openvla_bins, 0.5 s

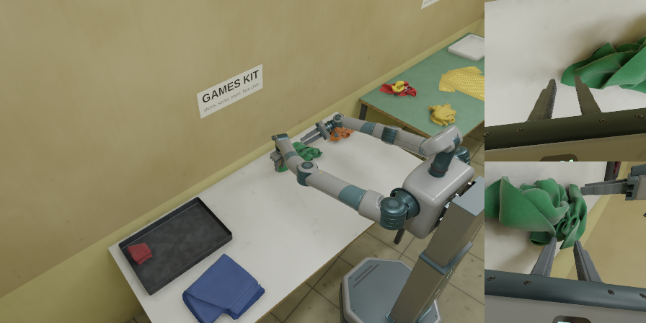R 394 -127 2311, -84 51 20, -49 -55 -68, 36. L 231 36 2219, 3 60 80, 80 -49 34, 38. Base. Camera 1625, -6 -72 -70

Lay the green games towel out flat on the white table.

115 129 124 128 128 128 71 128 139 140 128 127 127 76 128 128 128
